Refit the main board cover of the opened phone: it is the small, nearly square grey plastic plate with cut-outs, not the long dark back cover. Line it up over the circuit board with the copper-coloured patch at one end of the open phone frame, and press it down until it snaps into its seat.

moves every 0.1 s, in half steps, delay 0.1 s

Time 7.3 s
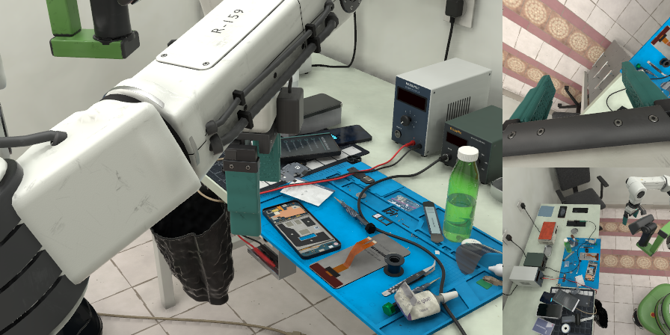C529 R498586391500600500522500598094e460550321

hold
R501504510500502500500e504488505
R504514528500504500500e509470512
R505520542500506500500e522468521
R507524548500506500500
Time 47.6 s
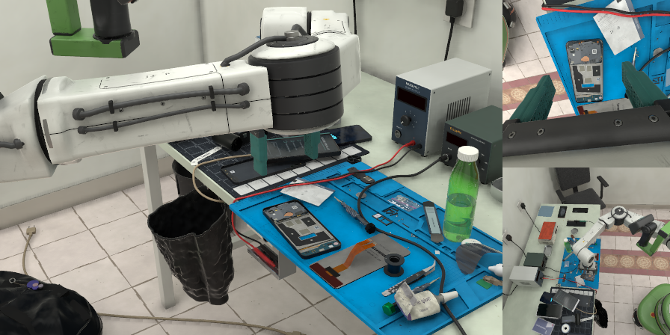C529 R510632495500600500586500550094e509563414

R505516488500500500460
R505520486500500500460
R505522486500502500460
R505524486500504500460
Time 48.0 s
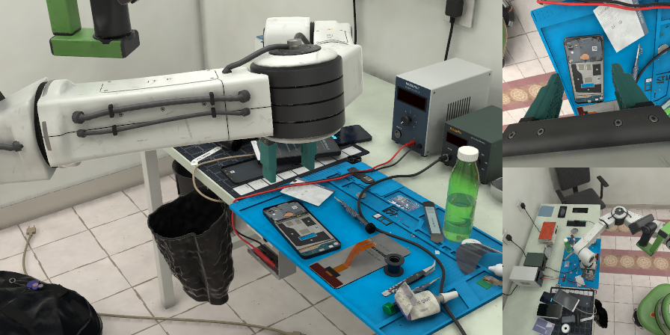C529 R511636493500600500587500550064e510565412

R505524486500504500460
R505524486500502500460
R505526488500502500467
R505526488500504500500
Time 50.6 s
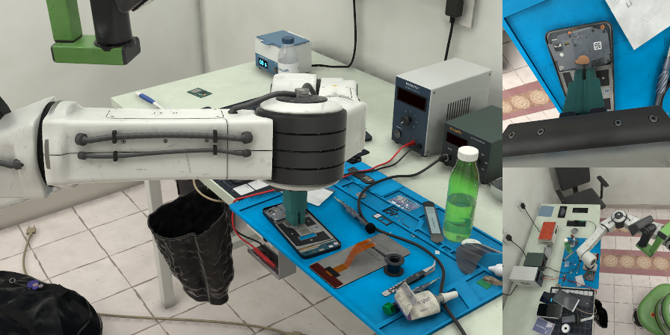C529 R513656487501600500590500543004e510577407

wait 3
R500498500
R502496499
R501492498
R501488498500500500540
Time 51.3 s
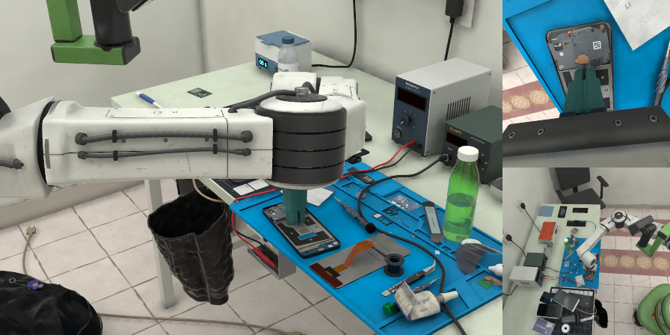C529 R513656487500600500590500543004e510576408

R499482498500500500540
R499478498500500500540
R499472498500500500540
R501468498500500500540
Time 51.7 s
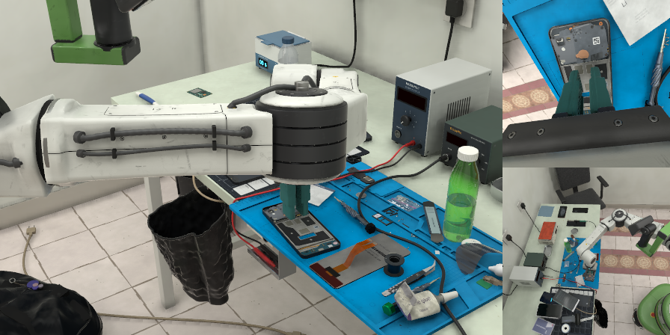C529 R513652487500600500590500543020e510574407

R501462498500500500540
R501460498500500500540
R500458500500500500540
R500458500500500500540
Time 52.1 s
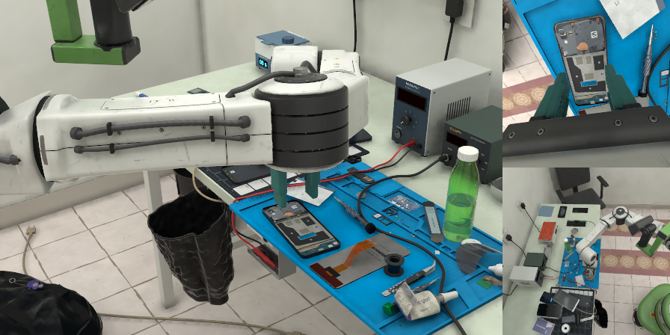C529 R513643486501600500590499543056e510570405

R498458501500500500534
R500460500
R500464500
R500468500
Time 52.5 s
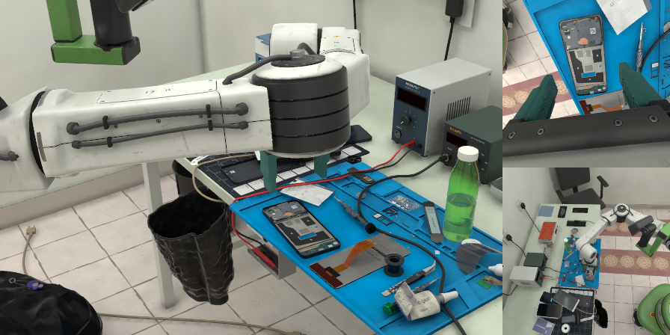C529 R513635486501600500590499543092e510565405

R500474500
R500482500
R500490500
hold
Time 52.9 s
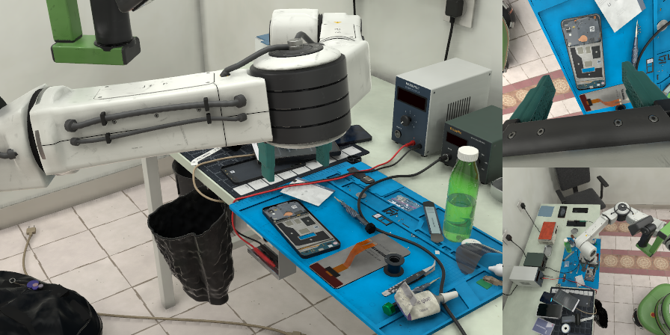C529 R513630486501600500590499543094e510562404

hold
hold
hold
hold
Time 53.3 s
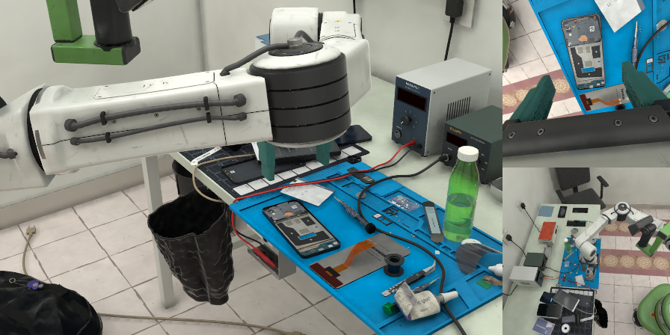C529 R513630486501600500590499543094e510562404

hold
hold
hold
hold
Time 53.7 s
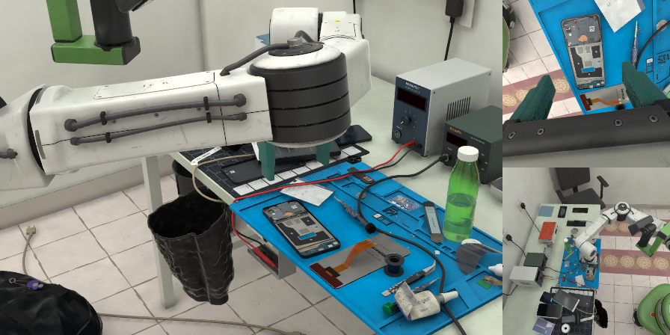C529 R513630486501600500590499543094e510562404

done
